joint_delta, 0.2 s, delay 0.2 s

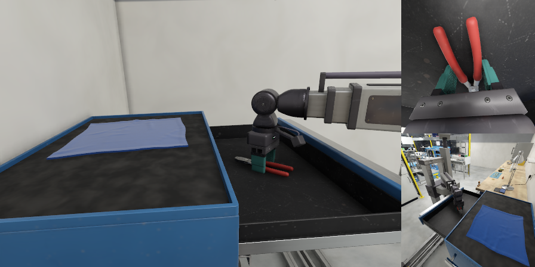R joints 30 27 23 0 -90 12, 438 -228 868, 0 0 -100, 68 73 0, 52. Torso joints 581. Base. Camera 651 382 1156, -5 -96 -29, -100 6 -4

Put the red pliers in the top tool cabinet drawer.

R500500500500500500490 T495 B500500500
